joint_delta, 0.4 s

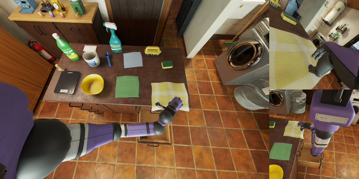R joints -8 7 97 -44 -43 11, 492 242 611, 24 24 -94, 66 66 34, 28, tips 15 27 121, 21 70 123, 4 70 123, -12 71 120, -28 72 108. Torso joints 422. Base. Camera 197 56 1309, -2 36 -93, 100 6 0

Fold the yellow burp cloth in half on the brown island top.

R517504522461483532522t497478503i500500500m500500500l500500500
